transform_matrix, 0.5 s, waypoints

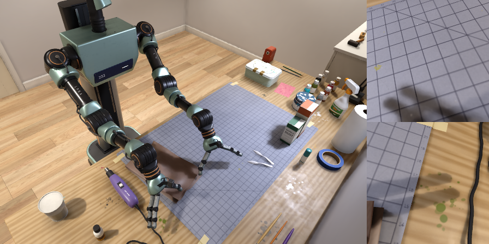R 798 -235 47, 60 -5 -80, 25 -94 25, 126, tips 0 -102 126, 12 102 128, -12 101 129. L 809 76 33, 68 -10 -73, -32 -94 -16, 126, tips 0 102 126, 12 -102 129, -12 -102 129. Camera 1114 -515 916, -49 52 -70, 70 71 4
right matrix: 0.757 0.253 0.603 0.798 0.350 -0.936 -0.046 -0.235 0.553 0.245 -0.796 0.047; gripper: 0.126; thumb: 0.000 -0.102 0.126; index: 0.012 0.102 0.128; middle: -0.012 0.101 0.129
left matrix: 0.664 -0.315 0.678 0.809 -0.337 -0.936 -0.105 0.076 0.667 -0.159 -0.728 0.033; gripper: 0.126; thumb: 0.000 0.102 0.126; index: 0.012 -0.102 0.129; middle: -0.012 -0.102 0.129

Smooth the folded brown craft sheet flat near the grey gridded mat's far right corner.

right matrix: 0.756 0.253 0.603 0.798 0.349 -0.936 -0.045 -0.235 0.553 0.245 -0.796 0.027; thumb: 0.000 -0.102 0.125; middle: -0.012 0.102 0.128
left matrix: 0.664 -0.316 0.677 0.808 -0.337 -0.936 -0.105 0.076 0.667 -0.159 -0.728 0.017; index: 0.012 -0.103 0.128; middle: -0.012 -0.102 0.128
